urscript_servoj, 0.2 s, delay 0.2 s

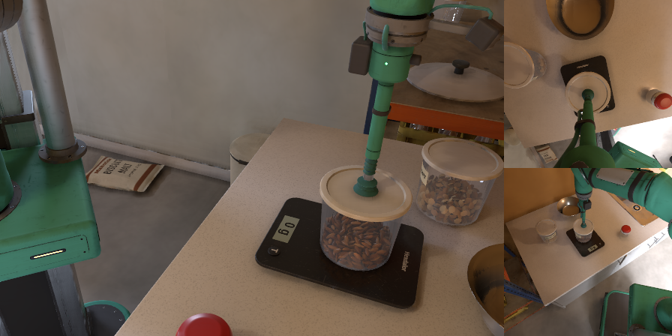R joints -56 35 -1 70 -27 91 -10, 411 531 119, 0 0 -100, 64 -77 0, 0. Torso joints 530. Camera 815 186 480, -77 34 -54, 39 92 2
servoj([-0.9845, 0.6077, -0.0260, 1.2299, -0.4675, 1.5861, -0.1813])
rq_move(255)
set_torso([0.530])

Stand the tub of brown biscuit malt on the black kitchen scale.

servoj([-0.9840, 0.6056, -0.0243, 1.2335, -0.4656, 1.5807, -0.1798])
rq_move(0)
